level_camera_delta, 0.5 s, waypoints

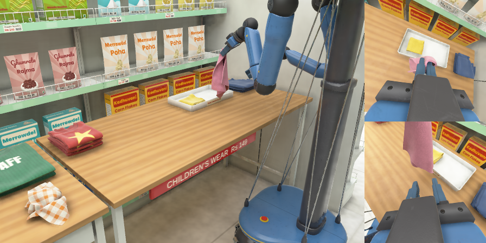R 382 450 1727, -84 55 2, -11 -21 97, 36. L 225 316 1680, -49 69 53, 62 -14 77, 7. Base. Camera 1454, -1 40 92, 100 1 0

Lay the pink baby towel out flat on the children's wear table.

R499502489487506503500 L500500500513478485501 B500500500
